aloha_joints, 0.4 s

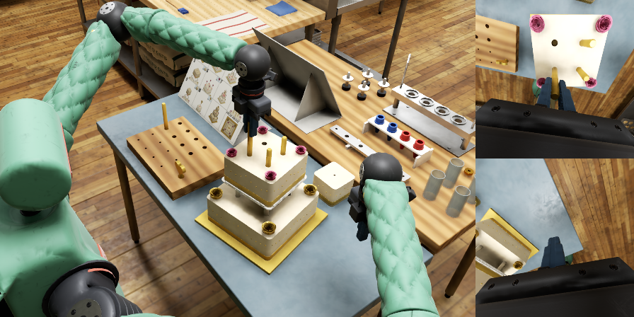R joints 114 61 -103 112 -77 93 -115, 697 -344 265, 0 0 -100, -26 -97 0, 0. L joints 117 35 -93 112 114 -93 77, 641 38 369, 1 0 -100, 0 -100 0, 14. Torso joints 540. Base. Camera 16 -749 1151, 45 60 -66, 81 -59 1
[2.039, 0.603, -1.620, 1.953, 1.990, -1.626, 1.348, 0.13, 1.997, 1.073, -1.802, 1.961, -1.337, 1.622, -2.007, 0.00, 0.540, 0.000, 0.000, 0.000]

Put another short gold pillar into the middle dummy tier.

[1.988, 0.613, -1.657, 1.999, 1.926, -1.569, 1.368, 0.00, 1.999, 1.072, -1.801, 1.960, -1.336, 1.624, -2.007, 0.00, 0.538, 0.000, 0.000, 0.000]
